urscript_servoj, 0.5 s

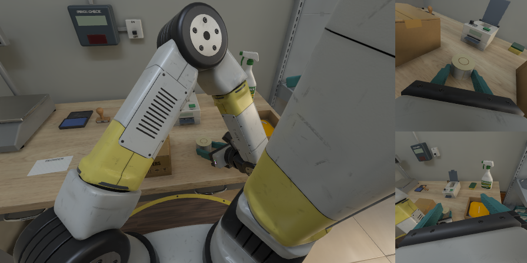R joints 52 -22 -19 129 55 77 65, 346 -354 342, 83 34 -45, 39 -92 2, 110. L joints -44 54 24 122 90 -87 164, 463 -129 20, 79 41 -45, 46 -89 0, 60. Camera -52 -15 514, 78 -12 -62, -15 -99 0
servoj([0.9133, -0.3763, -0.3306, 2.2466, 0.9678, 1.3464, 1.1348]) # right
rq_move(0) # right
servoj([-0.7751, 0.9396, 0.4239, 2.1239, 1.5777, -1.5216, 2.8681]) # left
rq_move(115) # left

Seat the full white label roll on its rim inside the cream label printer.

servoj([0.9134, -0.3771, -0.3305, 2.2470, 0.9677, 1.3464, 1.1350]) # right
servoj([-0.7151, 0.8075, 0.4847, 2.1251, 1.6585, -1.4573, 2.8018]) # left
rq_move(137) # left
